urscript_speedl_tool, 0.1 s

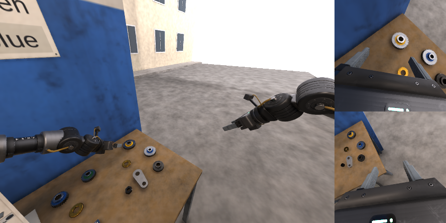R 311 334 442, -37 76 53, 82 0 58, 70. L -356 535 503, 4 73 68, 100 0 -6, 110. Base. Head -11 30. Camera 1449, 0 50 87, 100 0 0

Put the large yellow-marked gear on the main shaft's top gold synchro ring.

speedl(in_tool([0.000, 0.000, 0.000, 0.00, 0.00, 0.00]), a=5) # right
rq_move(94) # right
speedl(in_tool([0.029, 0.094, 0.209, 0.06, 0.05, -0.07]), a=5) # left
rq_move(0) # left
set_base([0.000, 0.000, 0.00])
set_head([0.00, 0.00])
